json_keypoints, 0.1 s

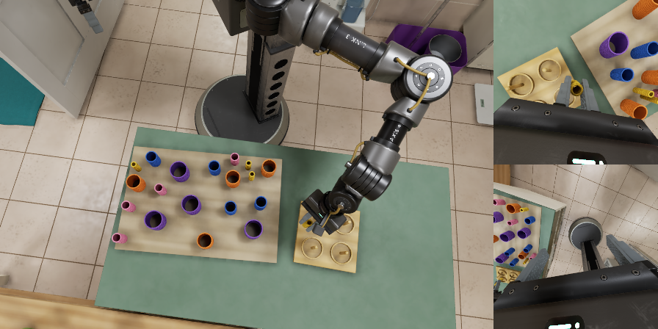R 453 59 428, 0 0 -100, 0 -100 0, 110. L 136 737 140, 37 11 -92, 29 -96 0, 18. Camera 363 748 1101, -14 -25 -96, -91 41 3
{"right": {"points": [453.1, 59.5, 547.6, 453.1, 124.4, 427.6, 453.1, -5.6, 427.6]}, "left": {"points": [90.6, 723.9, 250.0, 141.0, 718.8, 139.6, 130.0, 755.3, 139.5]}}

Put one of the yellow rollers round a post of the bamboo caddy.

{"right": {"points": [453.0, 59.6, 547.5, 452.9, 124.5, 427.5, 452.9, -5.5, 427.6]}, "left": {"points": [77.1, 740.2, 249.7, 125.7, 747.4, 139.2, 112.7, 773.8, 139.1]}}
